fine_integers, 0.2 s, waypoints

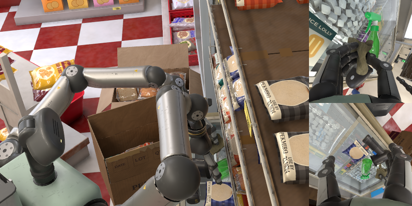R 411 -262 994, 0 0 -100, 0 100 0, 126, tips 0 -75 145, 23 74 147, 0 74 147, -23 74 147. L 618 -140 884, -2 -72 -70, -7 -70 72, 8, tips 0 15 147, 23 -14 147, 0 -11 144, -23 -13 147. Camera -379 -1018 2109, 52 60 -61, 69 -71 -11
41134,-26166,99431,-4,-31397,-16,12610,0,-7530,14509,2303,7362,14674,0,7362,14674,-2303,7362,14674,61780,-13978,88405,23413,-929,135,790,0,1498,14700,2303,-1353,14697,0,-1062,14379,-2303,-1295,14677

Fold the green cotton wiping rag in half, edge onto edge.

41145,-26156,99425,-3,-31407,-6,12610,0,-7528,14510,2303,7360,14675,0,7360,14675,-2303,7360,14675,61723,-14099,88585,23356,-935,164,0,0,976,14512,2303,-1309,14674,0,-531,14201,-2303,-1274,14659
